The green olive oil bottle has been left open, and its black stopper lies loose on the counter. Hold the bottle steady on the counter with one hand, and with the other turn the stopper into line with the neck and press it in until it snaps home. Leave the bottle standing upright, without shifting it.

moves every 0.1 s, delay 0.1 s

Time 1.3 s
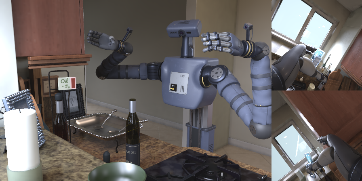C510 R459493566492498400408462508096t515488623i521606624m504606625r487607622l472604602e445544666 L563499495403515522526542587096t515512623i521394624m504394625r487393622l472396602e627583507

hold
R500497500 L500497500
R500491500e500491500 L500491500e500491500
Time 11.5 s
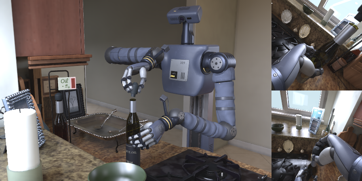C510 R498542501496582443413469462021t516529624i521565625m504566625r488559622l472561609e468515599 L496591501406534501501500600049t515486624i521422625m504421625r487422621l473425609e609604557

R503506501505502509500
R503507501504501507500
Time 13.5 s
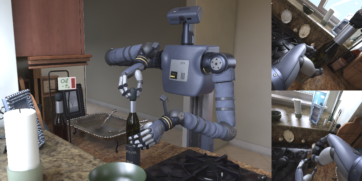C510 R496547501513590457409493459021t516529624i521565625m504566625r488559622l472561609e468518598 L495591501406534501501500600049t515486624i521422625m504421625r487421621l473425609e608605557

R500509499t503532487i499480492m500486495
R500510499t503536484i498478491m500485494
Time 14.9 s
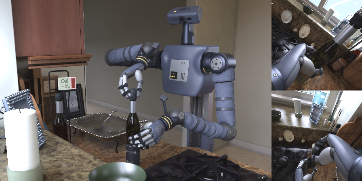C510 R497548501513590458409494459021t515529624i521564625m504566626r488559622l472561609e469518598 L496591500406534500501500600049t515486624i521422625m504421625r487421621l473425609e608605557

R500499500t501509498i500495499m500496499 Lt500492500i500504500m500502500r500501500
R500500501t500499500i501501500m500501500r500501500l500501500 Lt500501500i500499500m500499500r500499500l500499500
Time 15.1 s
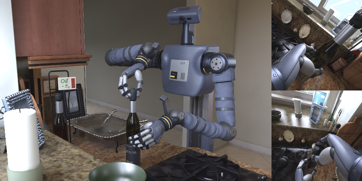C510 R496548500513590458409494459021t515529624i522564625m504566626r488559622l472561609e469518598 L495591500406534500500500600049t515486624i521422625m504421625r487421621l473425609e608605557

Rt500498500i501502500m500502500r500503500l500503500 Lt500502500i500498500m500498500r500498500l500497500
R500499501t500497500i501503500m500504500r500504500l500504500 L501500500t500503500i500497500m500496500r500496500l500496500
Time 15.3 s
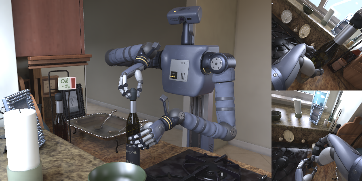C510 R496547501513590458409493459023t515528624i522565626m504567626r488559622l472562609e469518598 L496591500406534500500500600051t515487625i521422626m504421625r487421621l473425609e609605557

R499493503t500497500i500504500m500504500r500505500l500505500 L507498500t500503500i500496500m500496500r500495500l500495500
R499486507t500488500i500511500m500511500r500513500l499516500 L515494499t500512499i500488500m500489500r500488500l501487500
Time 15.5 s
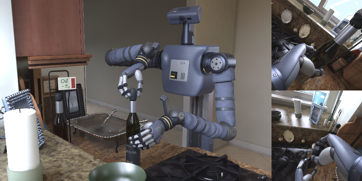C510 R496547501513590458409493459027t515526624i522567626m504569626r488561622l472564609e468518598 L496591501406534501501500600055t515489625i521420625m504419625r487419621l472423609e609605557

R499479513t500482500i499519500m500518500r500519500l498522500e495486507 L523490500t500517499i500481500m500482500r500482500l500482497
R497474519t500481500i499519500m500517500r500524500l500519500e491483513 L529487500t500517499i500485500m500483500r500486500l500483496
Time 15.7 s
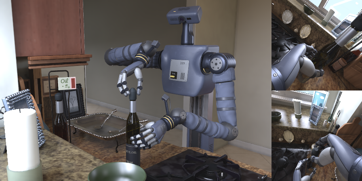C510 R496544502513590458409493458039t515520624i522573626m504575626r488569622l471573610e467515600 L500589500406534501500500600068t515495624i521413626m504412625r487412622l473413610e614604557

R496471527m500511499l501514499 L534484500t500510500i500491500r500490500l500490496
R496472534l502506499 L537481500i500496500l499493497
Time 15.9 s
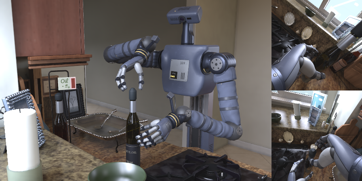C510 R495538507513590458409493459064t515508624i522587626m504587626r488584622l471587609e465511604 L506586500406534500500500600091t515507624i521401626m504400625r487401622l473404606e620603556

R497476534 L535481500r500497500
R497482531 L530483500
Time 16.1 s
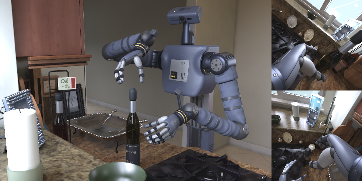C510 R495533513513590457409493459069t515505624i522589626m504589625r488589622l472591609e463510606 L513583500406534500500500600096t515509624i521399626m504398625r487399622l472400605e624602555

R498487525 L523486500
R498491519 L516490499
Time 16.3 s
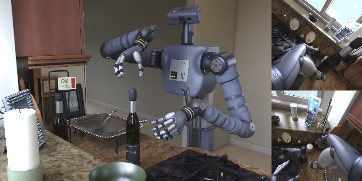C510 R494529519513590457409493459070t515504624i522589626m504590625r488590622l472591608e460508610 L519579500406534501500500600095t515508624i521399626m504398625r487398622l472399604e631600554

R499495510 L508495499
L503498500
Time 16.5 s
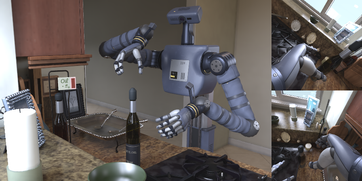C510 R493526524513590457409493459070t515504624i522589626m504590625r488590622l472591608e458507613 L523577500406534501500500600095t515508624i521400626m504398625r487398622l472399604e635598553

hold
hold
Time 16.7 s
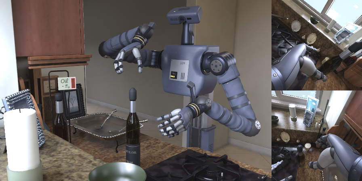C510 R493526524513590458409493459071t515504624i522589626m504590625r488590622l472591608e458507613 L524577500406534501501500600095t515508624i521400626m504398625r487398622l472399604e635598554

hold
hold
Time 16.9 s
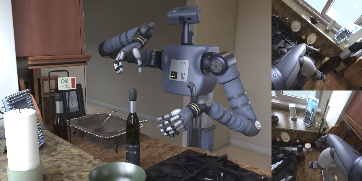C510 R494526524513590458409493459071t515504624i522589626m504590625r488590622l472591608e458507613 L524577500406534501501500600095t515508624i521400626m504398625r487398622l472399604e635598554

hold
hold
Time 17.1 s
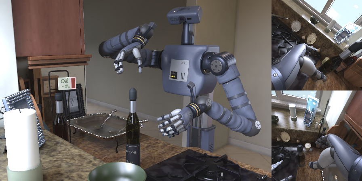C510 R494526524513590458409493459071t515504624i522589626m504590625r488590622l472591608e458507613 L524577500406534501501500600095t515508624i521400626m504398625r487398622l472399604e635598554

hold
hold
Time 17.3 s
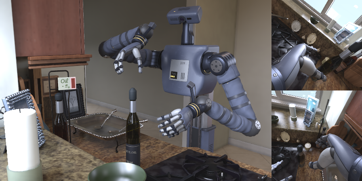C510 R494526524513590458409493459071t515504624i522589626m504590625r488590622l472591608e458507613 L524577500406534501501500600095t515508624i521400626m504398625r487398622l472399604e635598554

hold
hold
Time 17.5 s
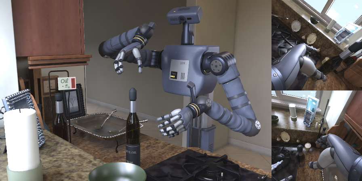C510 R494526524513590458409493459071t515504624i522589626m504590625r488590622l472591608e458507613 L524577500406534501501500600095t515508624i521400626m504398625r487398622l472399604e635598554

done
